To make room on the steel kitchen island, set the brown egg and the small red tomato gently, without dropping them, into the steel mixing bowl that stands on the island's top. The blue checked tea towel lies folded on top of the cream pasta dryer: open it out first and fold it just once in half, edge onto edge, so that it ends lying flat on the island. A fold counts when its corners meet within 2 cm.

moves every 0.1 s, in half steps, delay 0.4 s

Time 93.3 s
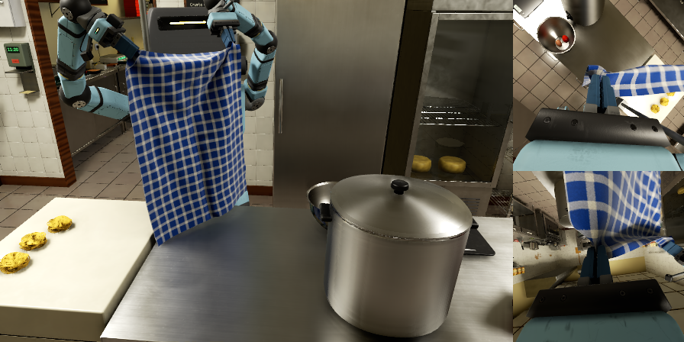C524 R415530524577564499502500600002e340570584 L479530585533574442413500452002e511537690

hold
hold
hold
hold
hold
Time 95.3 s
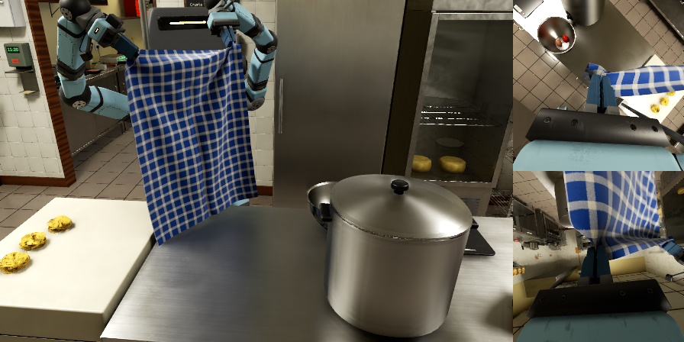C524 R415530524577564499501500600002e340570584 L479530586533574442413500452002e511537691

hold
hold
hold
hold
hold
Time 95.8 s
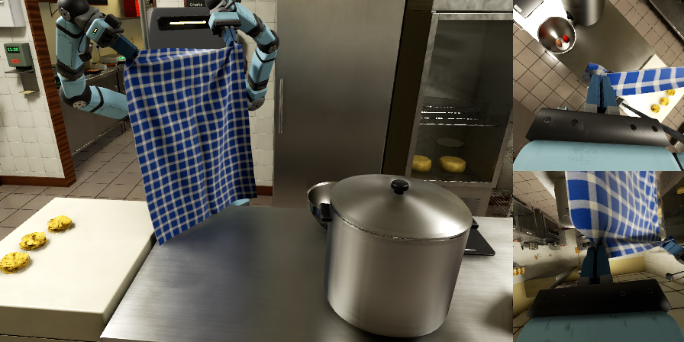C524 R415530523577564499501500600002e340570584 L480530586532574441412500452003e513536691

hold
hold
hold
hold
hold
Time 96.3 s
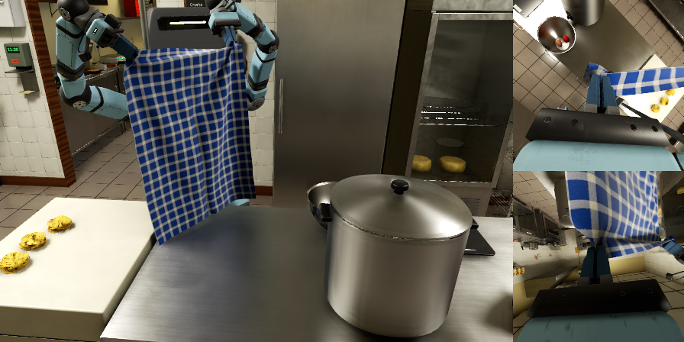C524 R415530523577564499501500600002e340570584 L480530586532574441412500452003e513536691

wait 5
R496490498 L502502501
R498478499 L502506501
R499474502 L502506501
R501474503 L500506500
R499474502 L498506499
R498478499 L498508499
R500486500
hold
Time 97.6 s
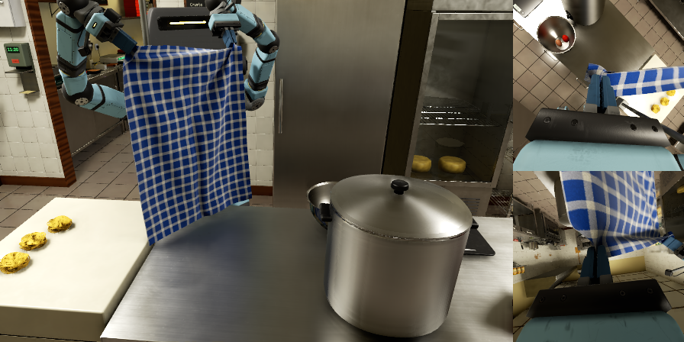C524 R415526523577564499501500600002e342568584 L480531586532574441413500452003e513536691

hold
hold
hold
hold
hold
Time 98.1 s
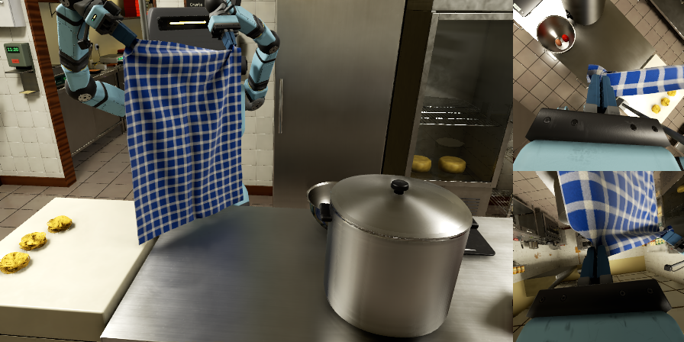C524 R415522524577564499501500600002e346564585 L479533586532574442413500452002e514537691

hold
hold
L500500500
hold
hold
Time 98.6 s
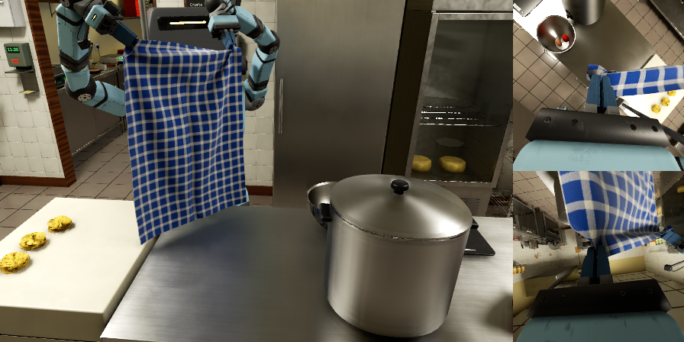C524 R415522524577564499501500600002e346564585 L479532586532574442413500452002e514537691

hold
hold
hold
hold
hold
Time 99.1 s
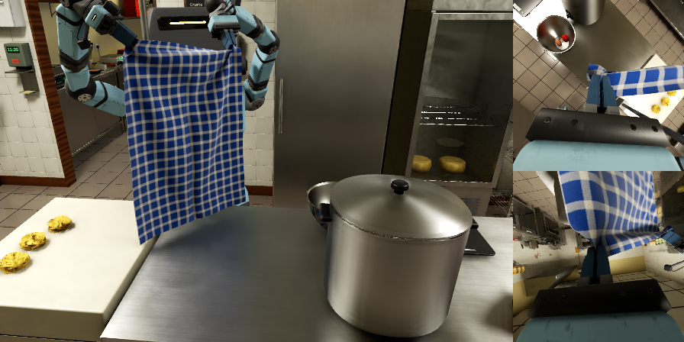C524 R415522524577564499501500600002e346564585 L479533586532574442413500451002e513537691

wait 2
R503500499 L501498503
R506502496 L503498504
R508502497 L504498504
R508502497
R508502497 L503498504
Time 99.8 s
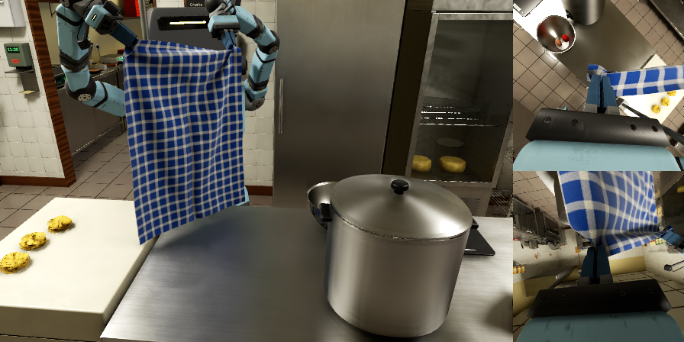C524 R415522524577564499501500600002e346564585 L479533586532574442413500451002e513537691

R506502496 L504498504
R508502497 L504498504
R508500497 L504498504
R508500497 L504498504
R508502497 L504498504
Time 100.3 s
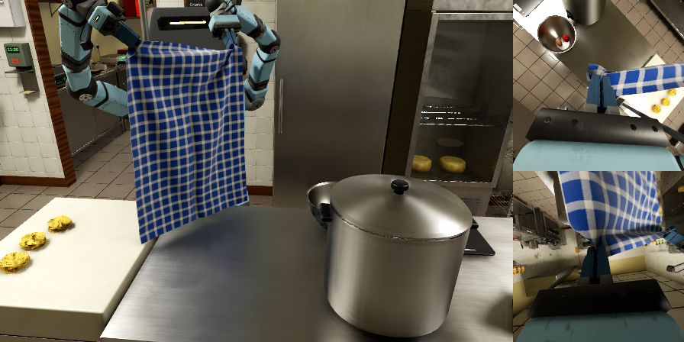C524 R417523523577564499501500600002e347564584 L480532587532574442413500452002e514536692

R508502497
R510504494500502500500 L507504499
R530524471502508492500 L530524475496502498500
R555544445503516486500 L556546447493502496500
R566558430505518482500e507528481 L568560431493502496500
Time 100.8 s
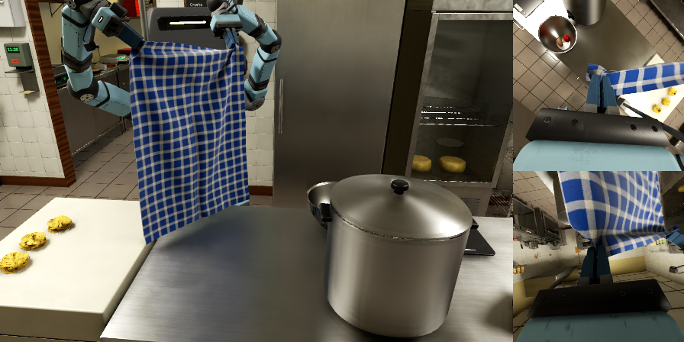C524 R420523522577564499501500600002e348564584 L481532588532574442413500452003e516536692

R565562428505520480500 L567562429493504496500
R560560434504522479500 L562560435491504496500
R559558440504522479500 L562560439491504496500
R560560438505520478500 L562562439491504496500
R559562436506520479500 L563566437491504496500
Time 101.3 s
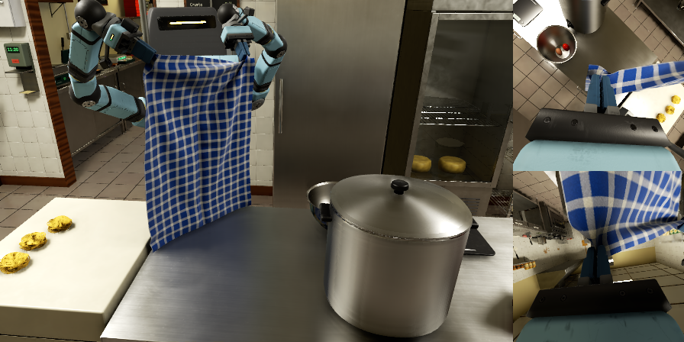C524 R432533510583556492512496599002e350568581 L493542576533571438412500453003e521541689

R556564438505522480500 L559568440491502496500
R554564442504522479500 L556568443491502496500
R552564446504520479500 L552568446491504496500
R551566447505518480500 L553570448492504494500
R549570446505518482500 L553572448492504494500
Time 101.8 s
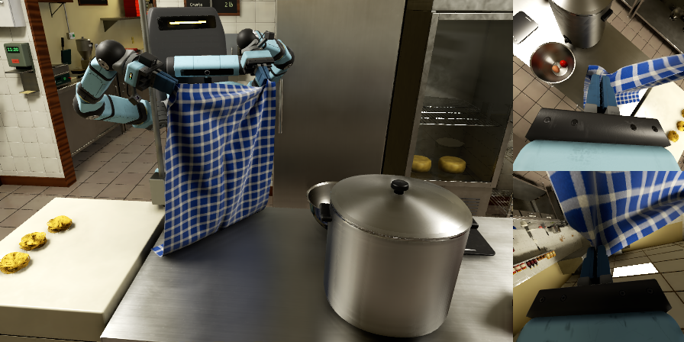C524 R449550493589540478529487595002e354578575 L509559559533564431410499456003e529552682

R547568447505518482500 L550570449493502496500
R545564451505518482500 L547568452493502496500
R544564453504518484500 L545566455493502496500
R540562455503516486500 L544564457493504496500
R539558459503514486500 L542560461493504496500
